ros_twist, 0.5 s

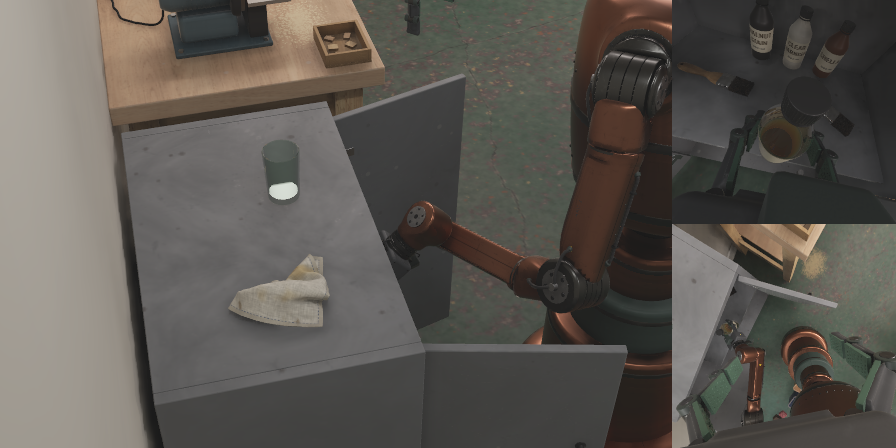R 502 94 1126, 0 0 -100, 0 -100 0, 138. L 518 453 613, 52 52 -68, 71 -70 0, 65. Camera -309 1710 2177, 41 -62 -67, -85 -53 -3

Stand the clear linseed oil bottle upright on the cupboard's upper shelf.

right_twist: {linear: {x: 0.000, y: 0.000, z: 0.000}, angular: {x: 0.00, y: 0.00, z: 0.00}}
right_gripper: {position: 0.138}
left_twist: {linear: {x: 0.062, y: 0.070, z: -0.040}, angular: {x: 0.00, y: 0.00, z: 0.00}}
left_gripper: {position: 0.056}
